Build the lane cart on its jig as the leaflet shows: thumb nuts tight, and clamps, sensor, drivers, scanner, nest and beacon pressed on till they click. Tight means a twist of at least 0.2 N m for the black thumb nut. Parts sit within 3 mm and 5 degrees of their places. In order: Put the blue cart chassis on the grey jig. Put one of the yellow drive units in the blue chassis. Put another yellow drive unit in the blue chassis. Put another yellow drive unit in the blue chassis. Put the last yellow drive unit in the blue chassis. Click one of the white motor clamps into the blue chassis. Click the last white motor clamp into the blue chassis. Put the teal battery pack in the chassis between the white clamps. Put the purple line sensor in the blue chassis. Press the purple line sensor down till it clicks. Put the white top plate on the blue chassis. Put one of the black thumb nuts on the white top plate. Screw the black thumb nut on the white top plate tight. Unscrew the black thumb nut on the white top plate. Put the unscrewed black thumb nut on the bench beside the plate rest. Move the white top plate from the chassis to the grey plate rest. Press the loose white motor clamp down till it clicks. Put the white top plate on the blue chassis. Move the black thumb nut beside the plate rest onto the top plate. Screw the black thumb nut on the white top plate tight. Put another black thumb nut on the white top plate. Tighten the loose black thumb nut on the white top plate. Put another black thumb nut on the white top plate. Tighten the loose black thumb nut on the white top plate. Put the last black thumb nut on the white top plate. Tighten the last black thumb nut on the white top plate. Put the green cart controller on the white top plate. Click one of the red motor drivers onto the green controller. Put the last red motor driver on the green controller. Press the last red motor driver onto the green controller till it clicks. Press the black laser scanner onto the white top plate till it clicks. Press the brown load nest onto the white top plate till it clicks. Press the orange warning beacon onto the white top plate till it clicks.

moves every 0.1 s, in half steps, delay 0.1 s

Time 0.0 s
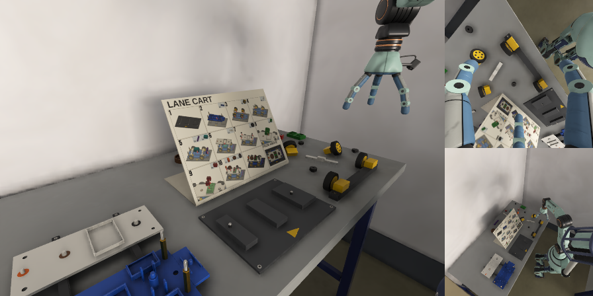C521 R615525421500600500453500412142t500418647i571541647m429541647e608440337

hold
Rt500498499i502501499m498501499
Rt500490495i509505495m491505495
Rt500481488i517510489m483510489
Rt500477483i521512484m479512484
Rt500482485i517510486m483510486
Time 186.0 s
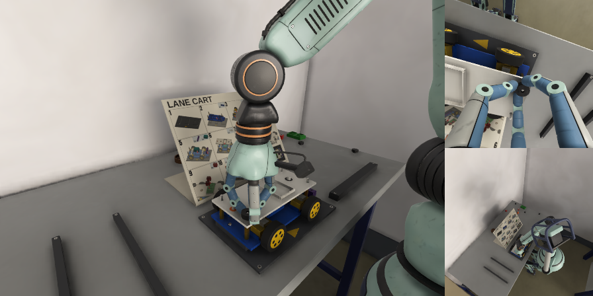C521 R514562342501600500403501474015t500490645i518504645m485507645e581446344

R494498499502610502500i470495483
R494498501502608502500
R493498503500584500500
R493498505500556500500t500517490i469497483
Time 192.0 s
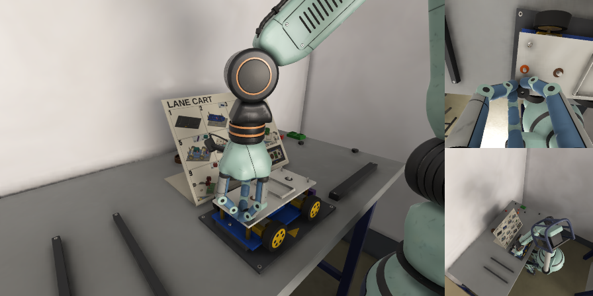C521 R511562342500600501596500529009t500489646i513504646m489493644e580446344

R506502501500492500500t500487500i509511500m488515501
R506502501500488500500i509511500m488515502
R505500503500484500500i504504500m492514501
R504500501500458500500i500499500m496510500
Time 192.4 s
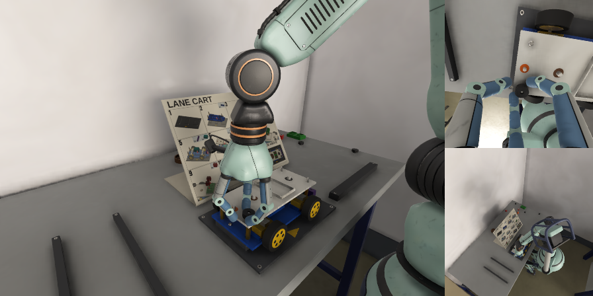C521 R511562342500600500594500533031t500477646i521513646m478504646e580446344

R504500499500418498500m501509500
R504500499500394498500m503503500
R504498501500386500500m504499500
R506498501500384500500
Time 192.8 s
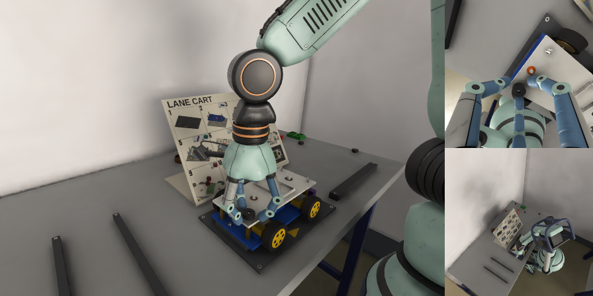C521 R512562342500600501563500578035t500476646i521513646m477515646e581446344

R504498503500384500500
R502498502500384498500
R502498502500382498500
R502498502498380500500
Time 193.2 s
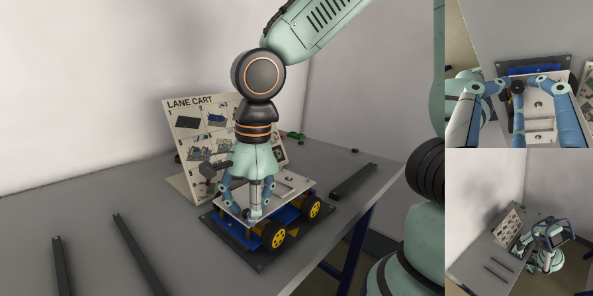C521 R513562342500600501482499598033t500476646i521512646m479513646e582446344

R502498502498382500500
R500500502500384500500
R500500502500382500500
R500500502500382498500
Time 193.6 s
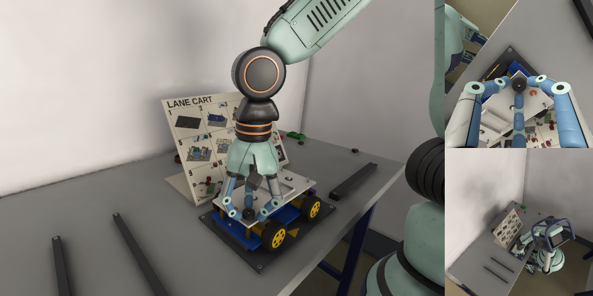C521 R513561343500600500412500547032t500476646i521512646m479512646e582446344

R500500502500386498500
R500500502500382500500
R500500502500384500500
R500500502500386500500i499498500
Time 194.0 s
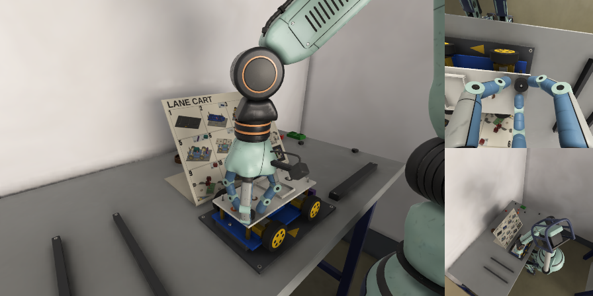C521 R513561343500600500408500461033t500476646i521513647m479512646e582446344

R498500502500384500500
R498500500500384500500
R498500500500384500500
R498500500500384500500
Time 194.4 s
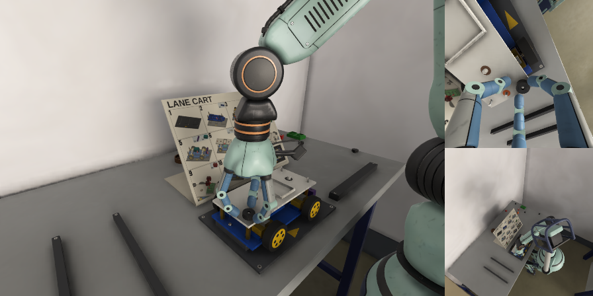C521 R513561343500600500472500404033t500476646i522513647m479512646e582446344

R498500500502384500500
R500500500502386500500
R500500500500382498500
R498500498500384498500
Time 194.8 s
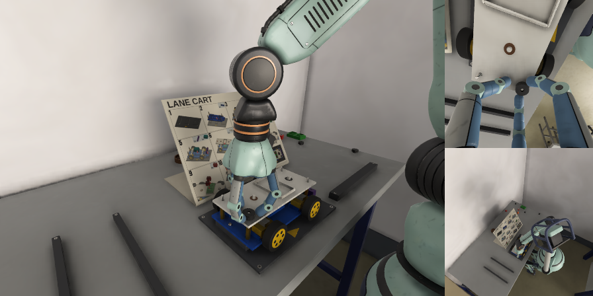C521 R513561343500600500556501417032t500476646i521511647m479512646e582446344

R498500498500384500500i500501500m501500501
R500500500500410500500
R502500500500456500500
Rm502499500
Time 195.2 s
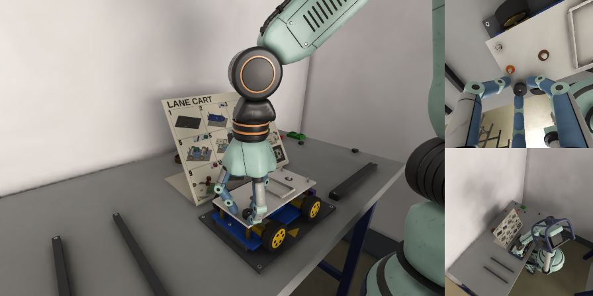C521 R512561343500600501598500483033t500476646i521512647m478512647e581446344

Rm502499499
hold
R500500500500504500500t500504500i496497500m502499499
R500500502500506500500
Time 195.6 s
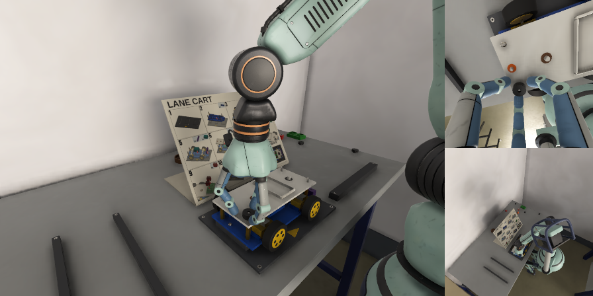C521 R513561343500600501599500488033t500476646i521512647m478512647e581446344

R500500502500508500500t500504501i496497500
R500500500500510500500t500504501i495497500
R500500500500512500500t500505500i495497500
R500500500500514500500t500506500i495497500
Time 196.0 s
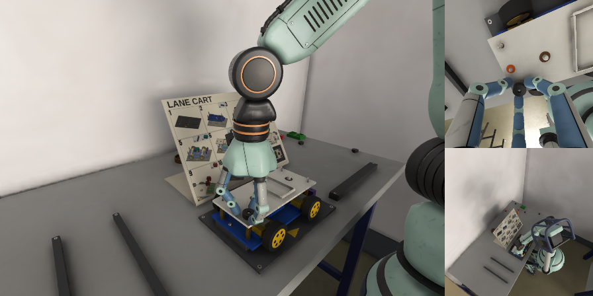C521 R513561343500600501598500481025t500481647i515509647m478512647e581446344

R500500502500530500500t500506500i497499500
R500500502500554500500t500505500i499500500
R500500500500570500500t500504497i492496496m507495497
R500500500500576500500t500512493i481490489m518489491
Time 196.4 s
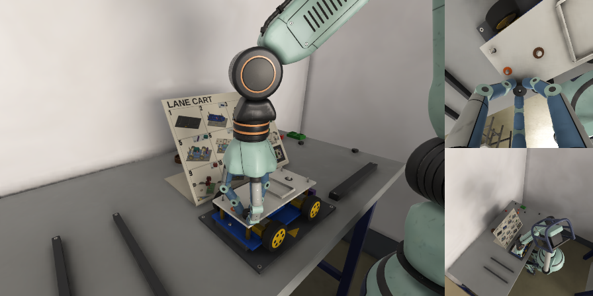C521 R513561343500600500591500459020t500486648i514507648m479513647e581446344

R500500500500576500500t500519488i471487480m527483483
R500500500500576500500t500519488i469489478m528482481
R500500500500576500500i470495481m526480482
R502498500500578500500i474504486m524476482
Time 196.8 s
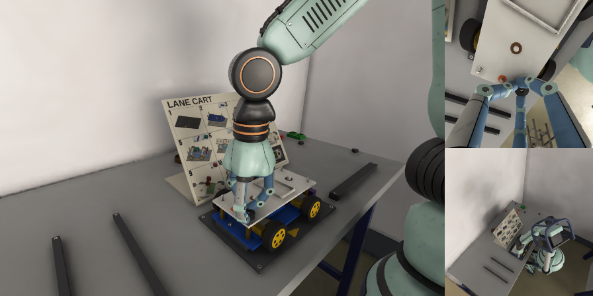C521 R513562343500600500554500416013t500491645i511495643m484516646e581446344

R508498500500576500500i479499488m520478485
R511500496500576500500t500516491m518493490
R507502493500576500500i478497487
R505504495500578500500t500494503i500510506m496508507
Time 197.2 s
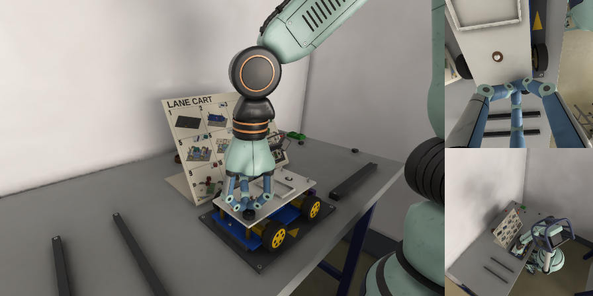C521 R512561344499600501499500400001t500492644i507494641m492499640e582446344

R506504493500576500500i499511506
R506504491498576500500m497506506
R504506493498576500500i496511505m501503503
R502506492500574500500i496511504m499504501
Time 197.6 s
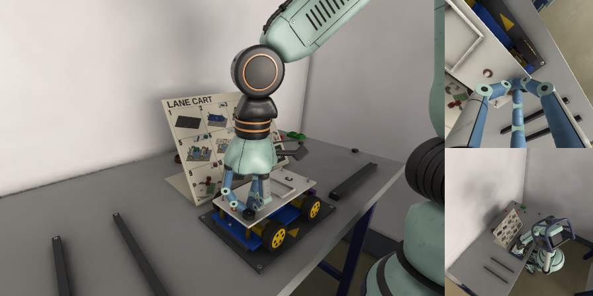C521 R513561344499600501444500417010t500485647i508491642m489504645e583445344

R499506494500546500500t500508497i492510500m508497496
Rt500517491i483505492m518491488
Rt500525485i475500484m526485480
R498500498500500500500m526486480
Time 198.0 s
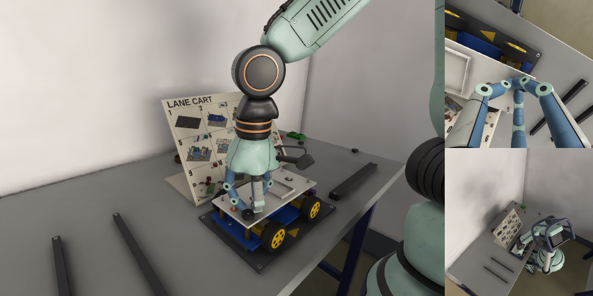C521 R514561344500600501419500441009t500486647i508490642m490505646e583445344

R498500498t500521487m521492485
Rt500520487i476499484m518494487
Ri476500484m518495487
Rt500519487i477500484
Rt500517489i478501487m516496489
Rt500510493i486505493m509499495
Rt500498502i502515506m496507506
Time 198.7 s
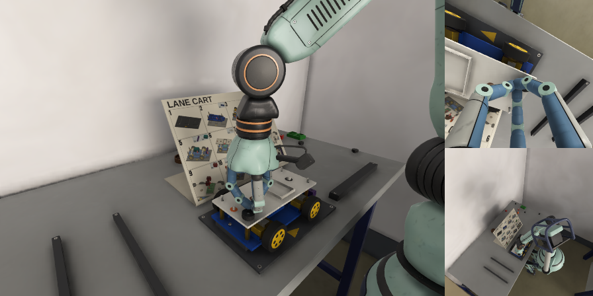C521 R514561344500600501419501442002t500489645i508493641m496498641e583445344

Rt500498502i503515506
Rt500486501i516520505m483515505
R495502493498494500500t500486500i520524505m479518505
R493502493498490500500i523527506m480516503
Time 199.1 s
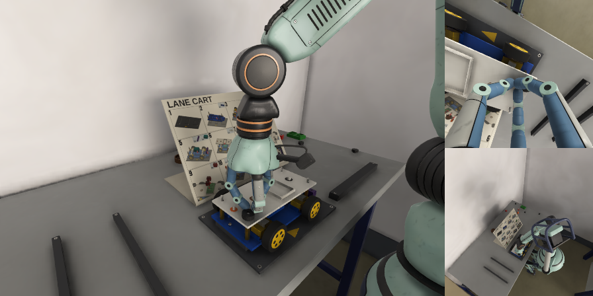C521 R514561344500600501419501441015t500480647i511495641m488506645e583445344

R493502493498486502500t500496500i519526507m492505501
R493504494500472500500i510520504m500499500
R496500499500440500500t500501499i497502500m503497499
R496500499500412500500i492494499m503497499
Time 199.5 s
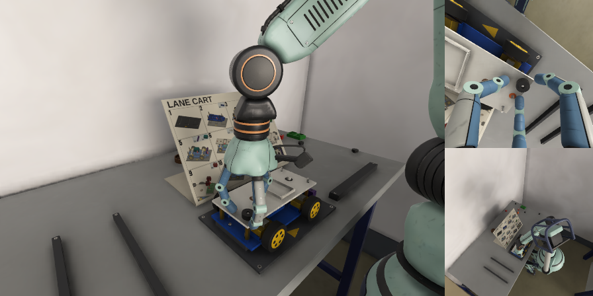C521 R513561343500600500431500427047t500473647i532522648m477515647e582446344

R496502497500402500500t500502500i491492499
R497502495500402500500i494494499
R498502498500402500500
R498502498500402500500t500501500i498498500
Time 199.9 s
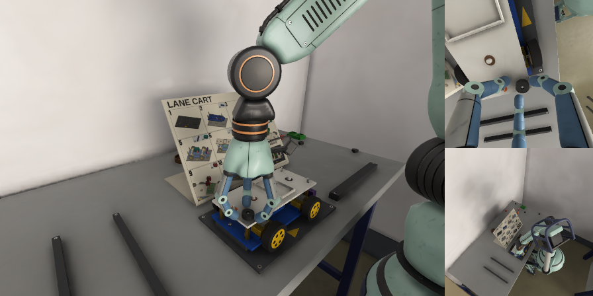C521 R512561343500600500497500400035t500475647i523514647m478513646e581446344

R500502498500400500500
R500502498500400500500t500501500i499498500m501499500
R500502498500402500500
R500502498500402500500
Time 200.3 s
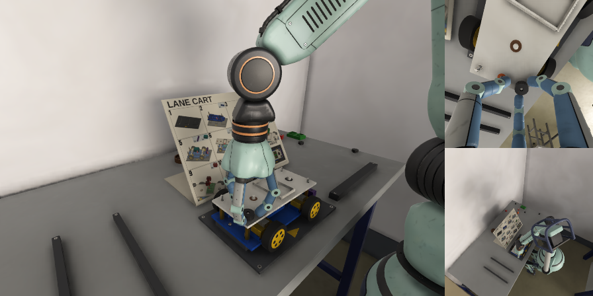C521 R512562342500600500566500425033t500476647i521512647m479512646e581446344

R498500498500400500500
R498500498500412500500
R500500500500452500500
hold
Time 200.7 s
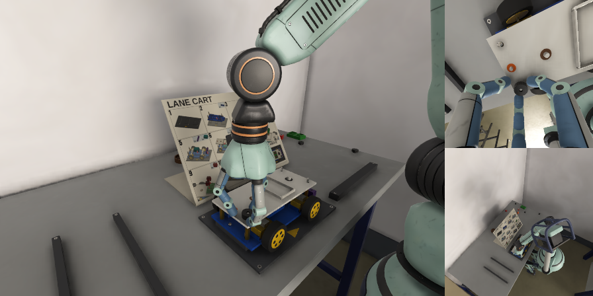C521 R512562342500600500598500483032t500476647i521512647m479512646e580446344

hold
R500500500500504500500t500503500i498499500m501499500
R500500500500508500500t500505500i496498500m504498500
R500500500500510500500t500505500i496498500
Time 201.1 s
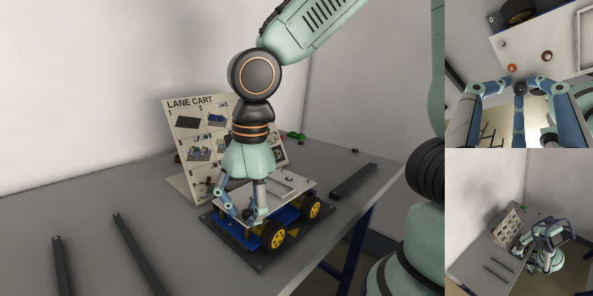C521 R512562342500600500599500483030t500477647i520511647m480511646e581446344

R500500500500510500500t500505500i495498500m501499500
R500500500500512500500t500505500i495498500m499500500
R500500500500520500500t500505500i499500500
R500500500500542500500t500505500
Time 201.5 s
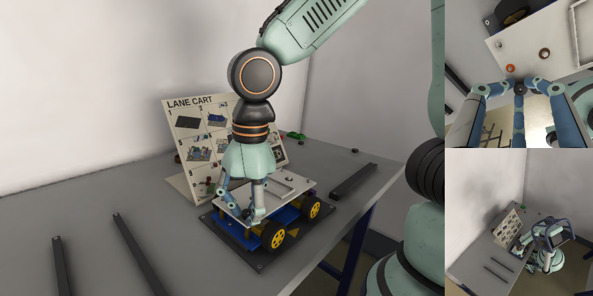C521 R512562342500600500596500474022t500484647i517509647m480511647e581446344

R500500500500564500500t500505500
R500500500500574500500t500507496i487494494m511494495
R502500500500576500500t500513492i477488488m520489490
R502502500500574500500t500520487i468484479m526485483
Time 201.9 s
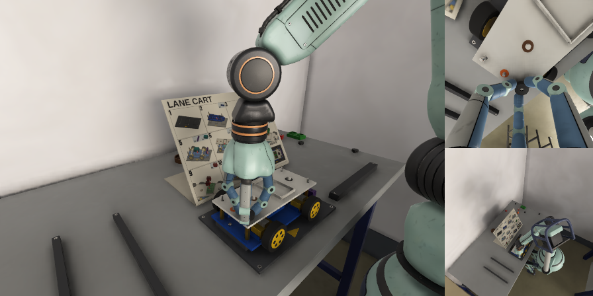C521 R512562342500600500573500432019t500487647i518508647m483510646e581446344

R502500500500574500500i468488480
R502500500500576500500t500517490i470493483m521484486
R502498500500576500500t500518489i468495481m523482484
R504498499500576500500i466497481m522486485
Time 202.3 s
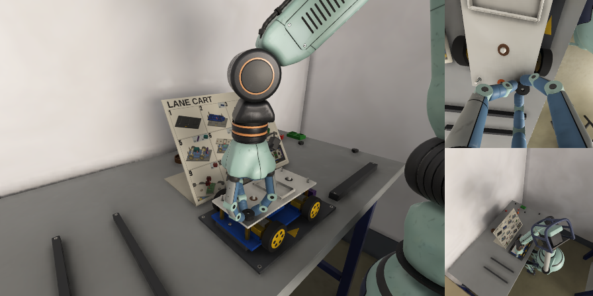C521 R512562343500600500519500402014t500490645i518499646m486509645e581446344

R505498497500578500500i466500481m522485485
R502498492500576500500t500516491i472495484m522493487
R498498489500576502500t500515491m515499492
R496498487500576500500i479499488m515499492
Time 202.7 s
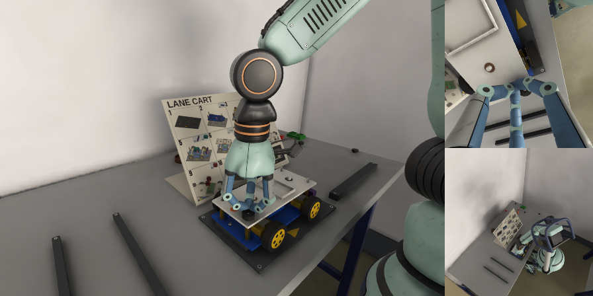C521 R513562344500600500461500408002t500493643i509493641m493497639e581446344

R498498487498574500500t500517490
R498500487498576500500t500494503i499513506m496509507
R496502487500572500500
R495504487500554500500i498513506m497508507
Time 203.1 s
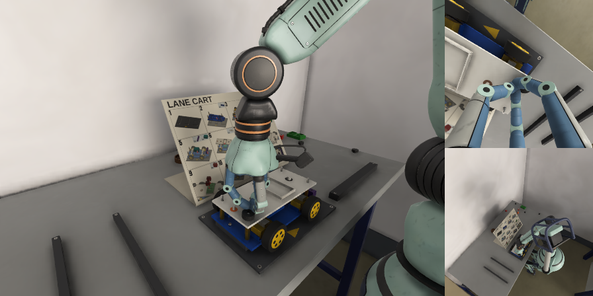C521 R514561344500600500422500437004t500491645i508490641m492498642e582446344

R496506489500536502500i496513506m501506504
R496506489500528502500m499506502
R496508491500526500500t500503499i494514502m507502498
R495508493500526500500t500512494i484508494m518495490
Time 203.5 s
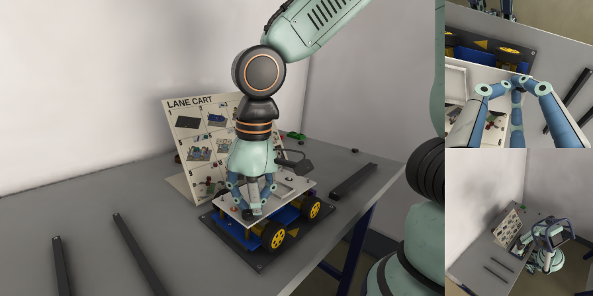C521 R514561343500600500408500461013t500486647i509487643m486502647e582446344

R495506493500528502500t500520488i475504486m527490482
R493506493500546502500t500522487i472502484m529488479
R493504493500562502500t500520488i473502485
R490504490500554502500t500518489
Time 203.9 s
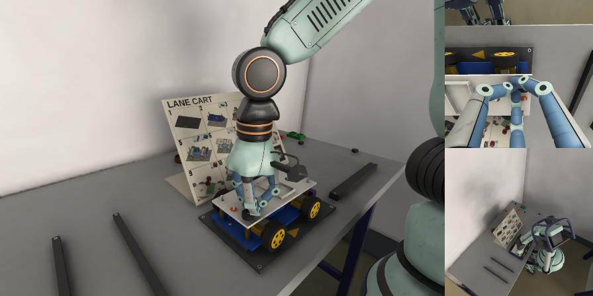C521 R515561343501600500400501490004t500491644i508487641m494495642e582446344

R488502489500536502500m521495486
R488502489500528502500
R486502489500526502500t500495502i496515506m500507505
R486502489500524502500
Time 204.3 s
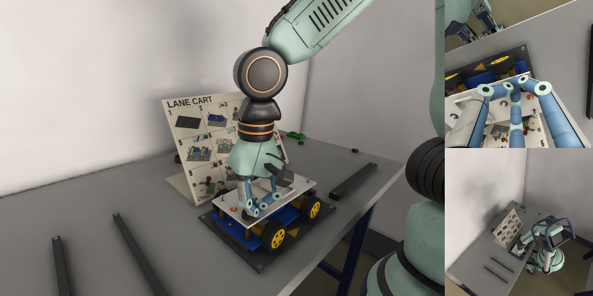C521 R515561343501600500402501518006t500491645i509487641m494496642e582446344

R487504491500528502500m502507504
R489506496500546502500m507505501
R488504498500564502500t500508496i484509496m515501493
R488504498500574502500t500516491i475503487m526495484
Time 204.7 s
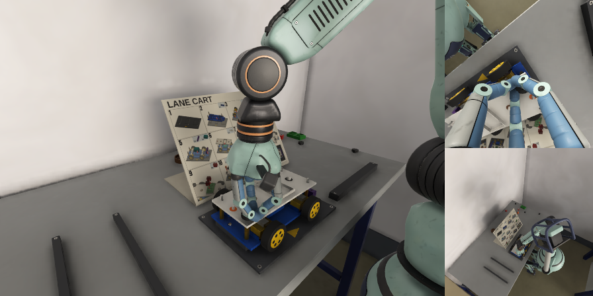C521 R514561342500600500411500546012t500486647i510487644m488498648e582446344

R488504498500574502500t500522487i468500480m531490476
R486502497500576502500m530490478
R484502499502576502500i471501482
R482502500502576502500m524495483
